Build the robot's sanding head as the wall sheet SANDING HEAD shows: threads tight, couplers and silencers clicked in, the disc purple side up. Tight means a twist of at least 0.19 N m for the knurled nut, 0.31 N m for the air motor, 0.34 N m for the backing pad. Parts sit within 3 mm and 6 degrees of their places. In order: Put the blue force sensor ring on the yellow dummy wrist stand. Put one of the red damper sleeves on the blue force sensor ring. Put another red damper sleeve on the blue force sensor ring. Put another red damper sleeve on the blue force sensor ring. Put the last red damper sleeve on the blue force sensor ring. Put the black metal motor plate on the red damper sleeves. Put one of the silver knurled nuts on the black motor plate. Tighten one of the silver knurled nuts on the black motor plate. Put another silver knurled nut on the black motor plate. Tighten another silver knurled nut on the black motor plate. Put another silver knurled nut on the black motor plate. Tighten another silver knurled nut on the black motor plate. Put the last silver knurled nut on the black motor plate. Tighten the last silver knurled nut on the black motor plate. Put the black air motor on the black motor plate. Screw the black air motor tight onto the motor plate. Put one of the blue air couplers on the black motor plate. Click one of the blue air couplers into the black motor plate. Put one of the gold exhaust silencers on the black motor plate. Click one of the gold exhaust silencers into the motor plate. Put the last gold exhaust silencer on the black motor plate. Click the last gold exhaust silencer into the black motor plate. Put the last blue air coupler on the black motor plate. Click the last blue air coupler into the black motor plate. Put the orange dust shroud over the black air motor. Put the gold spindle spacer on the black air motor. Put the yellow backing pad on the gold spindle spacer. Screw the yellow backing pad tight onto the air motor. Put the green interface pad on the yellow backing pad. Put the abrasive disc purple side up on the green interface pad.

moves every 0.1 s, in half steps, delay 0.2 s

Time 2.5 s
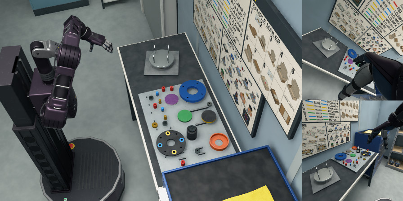C552 R420810576500600500600500504081t513490603i518589604m503590605r489590602l476588586e403753508

hold
B502503502
B507512509
B513525517
B518537525
B523545531
B526551535
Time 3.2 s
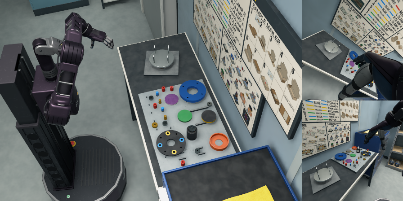C552 R422809588500600500600500508081t513490603i518589604m503590605r489590602l476588586e408753521

B527554537
B526554537
B525551535
B522544531
B518535525
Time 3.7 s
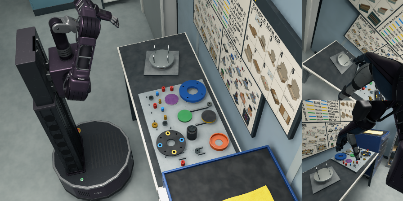C552 R425810627500600500598501522081t513490603i518589604m503590605r489590602l476588586e421753557

B513524517
B506511508
hold
hold
hold
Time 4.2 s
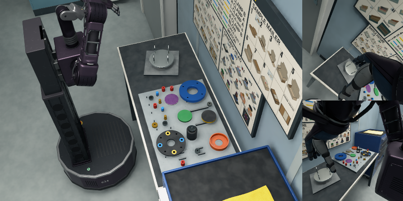C552 R424810642500600500596501527081t513490603i518589604m503590605r489590602l476588586e424753572

hold
hold
hold
hold
E496500
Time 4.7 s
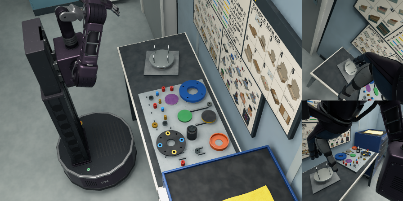C552 R424810642500600500596500527081t513490603i518589604m503590605r489590602l476588586e424753572

E476501
E446503
E418505
E407505
E420504
E449503
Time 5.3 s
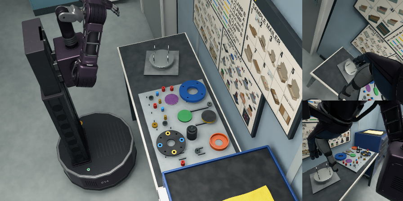C552 R424810642500600500596500527081t513490603i518589604m503590605r489590602l476588586e424753572

hold
hold
hold
hold
hold
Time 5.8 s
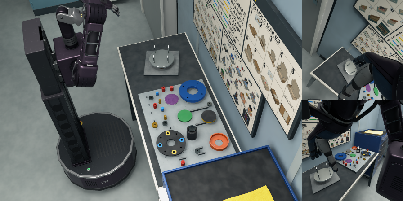C552 R424810642500600500596500527081t513490603i518589604m503590605r489590602l476588586e424753572

hold
R506502499
R515506493t500501500i500499500r500499500e501496490
R531514487m500499500e509496483
R544520480500498500500t500502501i500499501m500498500r500499500l500499501
R558526475t500500501
R569528472500498500500t500501501r500499500
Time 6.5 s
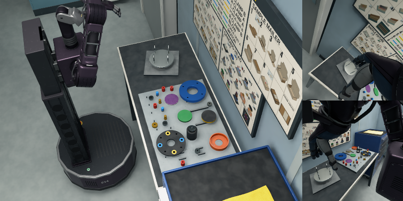C552 R429812640500600500596500527081t513491603i518588604m503589605r489589602l476588586e426753569

R573530470500498500500m500499500r500499500
R573530470500498500500r500498500l500499501
R571530470500498500500t500506501i500499500m500498500
R569530472t500500501i500501500m500499500r500498500l500498501e539512469
R569530470t500508502i500498500m500498500e535514469
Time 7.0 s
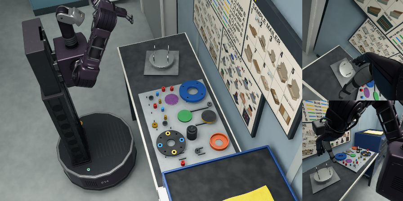C552 R446819632499600500596501529081t513492604i518585605m503587605r490587602l476586587e439756560

R571530470500498498500t500500501i500501499m500498500e537518467
R571530470t500506501i500499500m500497500r500499500e539520467
R567530469500498500500t500497499i500503499m500499500l500501500
R560528473500498500500t500503500i500503499m500498500r500499500
R552522478t500497499m500499500r500499500
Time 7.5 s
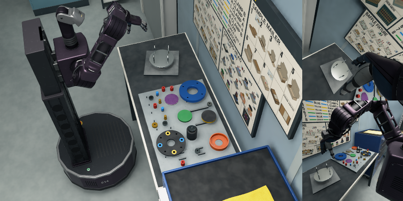C552 R464827624500600500595500531070t513499606i517580607m503584605r490585602l477583588e449760552

R542518483t500501500i500505498m500499500
R531514487t500497499i500504498
R521510492i500503498
R512504495
R504502500500498500500t500499500m500501500
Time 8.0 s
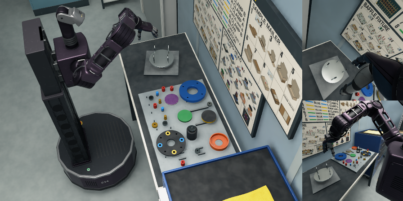C552 R476832619499600500595501532072t513497605i517580607m503583605r490584602l477584588e454765547

R500500502
hold
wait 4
R496498502
hold
hold
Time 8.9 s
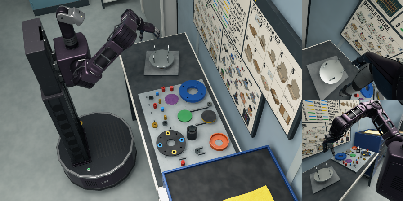C552 R477832618499600500595501532074t513495604i517579607m503584605r490584602l477584588e455765546

hold
R504504496m500499500r500499500
R513508491t500505501i501506499l500499500
R528516480t500501500i501504498
R541524471t500505501i500504499m500499500r500499500l500499500
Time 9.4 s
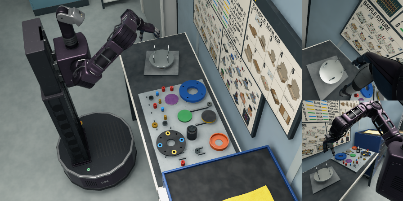C552 R478833618499600500595501532073t513496605i517581607m503583605r490583602l477583588e456766546

R553530462498498500500t500512501i500497501m500496500e521520468
R560532459t500501500i500499500m500499500r500499500l500500501
R562534457500498498500t500503500i500496500m500499500r500499500
R562536457500498498500t500493499i500502499r500498500l500499501
R564536455t500495499i500503498r500499500
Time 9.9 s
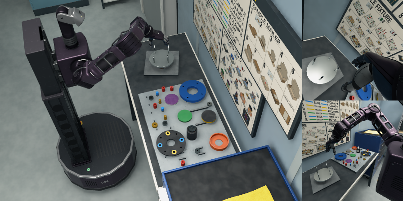C552 R491841608499600500594501534065t513503605i518579607m503581605r490582602l477583588e461772537

R562534455500498500500t500496499i500504498r500499500
R560534457500496500500i500504498e524550454
R562536455t500501500i500504498m500499500r500499500l500499501e526562452
R564536455500498498500i500504498r500499500e522558458
R564536455t500505500i500506498m500499500r500498500e517546465
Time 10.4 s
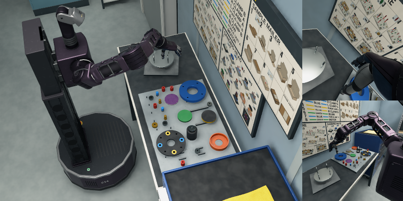C552 R508850596499600500593501536069t513499604i517579607m503580605r490581602l477581589e467783526

R562534457500498498500t500516500i500499500m500496500e515550467
R560534455500498500500t500501500i500503498m500498500l500499500e513552467
R560534453500498500500t500496500
R562534453i501500498r500499500l500499501
R562536455500498498500
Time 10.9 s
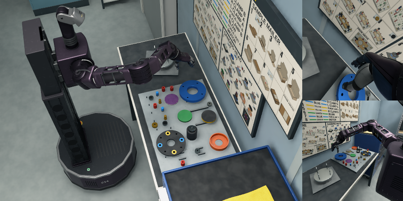C552 R524859584499600500592501538061t513504605i517578607m503578605r490579602l477579590e471796518

R560534457500498498500i500503498m500499500r500499500
R555530460500498498500i500500499
R549526466500498500500t500504500i499500500m500498500r500499500
R538520473t500501500i500497500m500499500
R528516480500498498500t500506500i500497500m500498500
